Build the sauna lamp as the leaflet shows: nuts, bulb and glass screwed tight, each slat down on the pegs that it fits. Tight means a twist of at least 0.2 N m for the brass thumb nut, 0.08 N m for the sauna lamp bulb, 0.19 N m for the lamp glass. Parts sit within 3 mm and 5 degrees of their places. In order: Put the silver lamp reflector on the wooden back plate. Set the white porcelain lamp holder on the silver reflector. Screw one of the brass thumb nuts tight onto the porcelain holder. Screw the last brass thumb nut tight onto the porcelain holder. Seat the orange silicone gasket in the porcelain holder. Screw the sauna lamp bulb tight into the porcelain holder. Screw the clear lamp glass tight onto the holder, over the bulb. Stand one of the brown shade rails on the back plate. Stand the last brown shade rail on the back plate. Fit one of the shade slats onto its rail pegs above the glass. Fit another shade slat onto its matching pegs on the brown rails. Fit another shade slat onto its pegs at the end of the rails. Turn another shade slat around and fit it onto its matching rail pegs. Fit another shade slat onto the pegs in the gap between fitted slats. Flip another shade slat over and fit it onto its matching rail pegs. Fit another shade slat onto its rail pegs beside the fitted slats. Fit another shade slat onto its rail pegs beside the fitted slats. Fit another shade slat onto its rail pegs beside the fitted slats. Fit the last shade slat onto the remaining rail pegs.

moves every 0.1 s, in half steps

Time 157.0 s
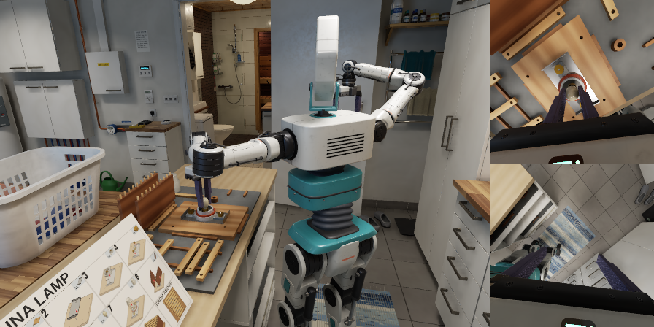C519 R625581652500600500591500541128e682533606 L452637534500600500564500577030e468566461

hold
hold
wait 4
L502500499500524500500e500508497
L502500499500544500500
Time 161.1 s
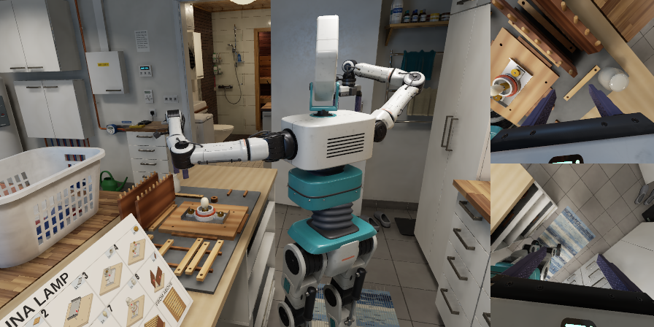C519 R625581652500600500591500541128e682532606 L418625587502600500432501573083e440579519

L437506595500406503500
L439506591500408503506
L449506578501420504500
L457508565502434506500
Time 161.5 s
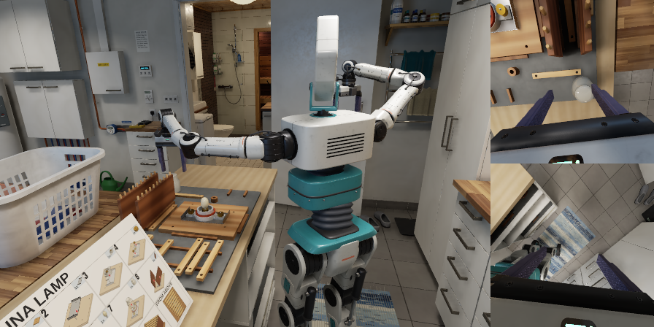C519 R625581652500600500591500541128e682532606 L406626607503600500401503514096e444577546

L464512548501448504500
L477518529501472504500
L487518513
L493512501
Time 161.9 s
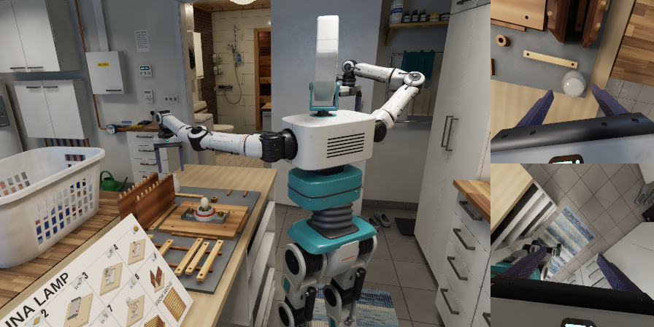C519 R625581652500600500591500541128e682532606 L402630614501600500401501489096e449575558

hold
hold
hold
hold
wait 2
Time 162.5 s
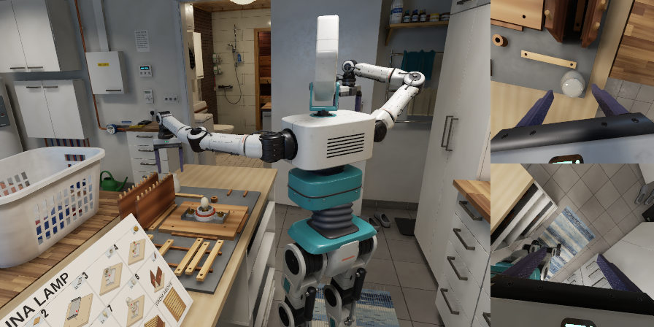C519 R625581652500600500591500541128e682532606 L401630614500600501401500489096e449575557

L497502500
L496508498
L499518498
L500532500
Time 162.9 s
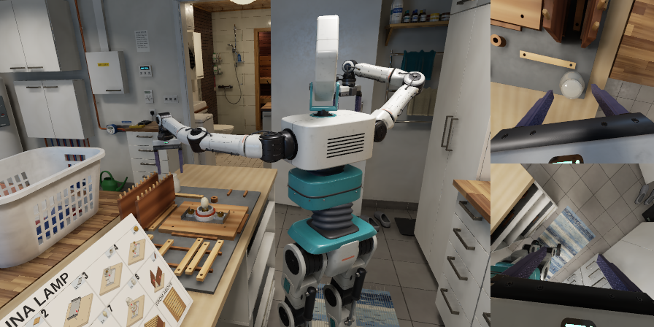C519 R625581652500600500591500541128e682532606 L401632614500600500401500489096e449576556

L500552500
L500566500
L500558500
L500538500
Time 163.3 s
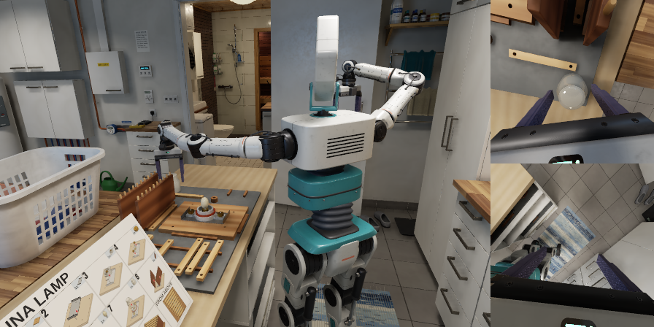C519 R625581652500600500591500541128e682533606 L401645614500600500401500489096e448582555

L500518500
hold
hold
L500500500500500500478
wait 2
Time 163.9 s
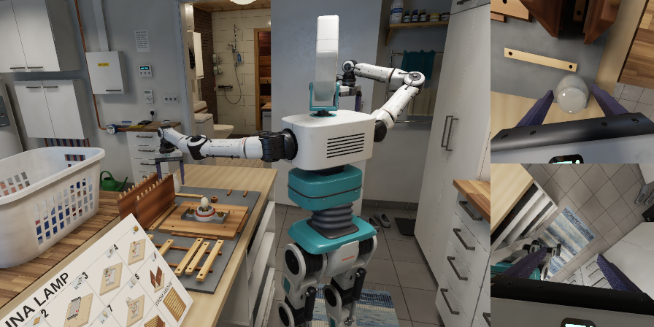C519 R625581652500600500591500541128e682532606 L401647614500600501401500489096e448583555

hold
hold
hold
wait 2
L500486500
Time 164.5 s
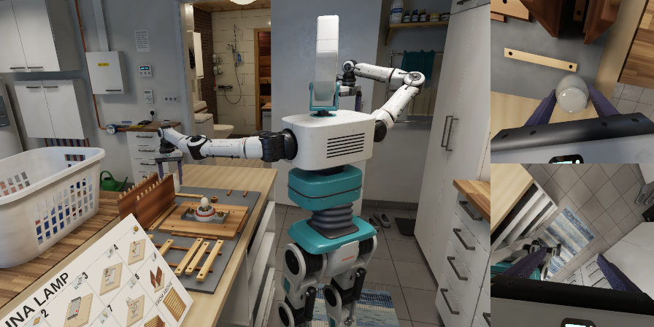C519 R625581652500600500591500541128e682532606 L401647614500600500401500489076e448583555

L504470499500498500500
L519446495500488500500
L537432486500476500500
L561442478500458500500
